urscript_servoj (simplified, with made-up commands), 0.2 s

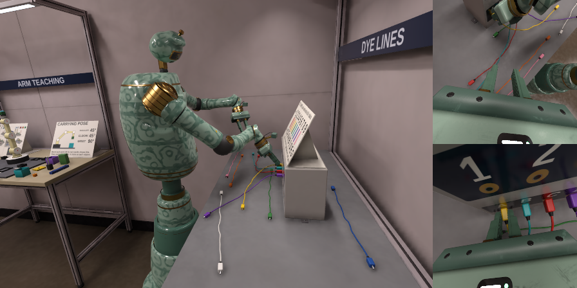R joints 47 -6 -61 62 28 -97 105, 564 6 69, 57 -18 -80, -31 -95 -1, 13. L joints 45 63 -47 110 116 -76 -20, 440 230 205, 16 -59 -79, -97 -26 -1, 30. Torso joints 433. Base. Camera 182 -1105 528, 6 96 -28, 99 -8 -8
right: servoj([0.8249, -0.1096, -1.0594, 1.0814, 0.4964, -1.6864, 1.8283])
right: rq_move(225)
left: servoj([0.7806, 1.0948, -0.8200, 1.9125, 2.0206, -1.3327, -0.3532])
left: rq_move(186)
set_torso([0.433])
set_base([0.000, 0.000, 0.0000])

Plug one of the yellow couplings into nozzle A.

right: servoj([0.8260, -0.1109, -1.0601, 1.0772, 0.4960, -1.6834, 1.8274])
right: rq_move(186)
left: servoj([0.7807, 1.0944, -0.8200, 1.9116, 2.0209, -1.3331, -0.3535])
set_base([0.000, 0.000, 0.0001])
